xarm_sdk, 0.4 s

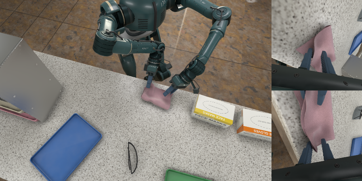R 420 -179 34, 47 -46 -75, 54 -52 66, 25. L 515 -117 33, 0 -66 -75, 0 -75 66, 25. Camera 806 -448 891, -40 19 -89, 46 89 -1
right.set_servo_cartesian([420.1, -179.5, 34.4, 139.0, 0.3, 45.8])
right.set_gripper_position(197)
left.set_servo_cartesian([514.8, -117.4, 33.2, 138.5, 0.2, -0.2])
left.set_gripper_position(194)

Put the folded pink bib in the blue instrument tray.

right.set_servo_cartesian([399.9, -159.3, 35.4, 139.0, 0.3, 45.9])
right.set_gripper_position(220)
left.set_servo_cartesian([515.4, -88.2, 34.4, 138.6, 0.1, -0.2])
left.set_gripper_position(225)
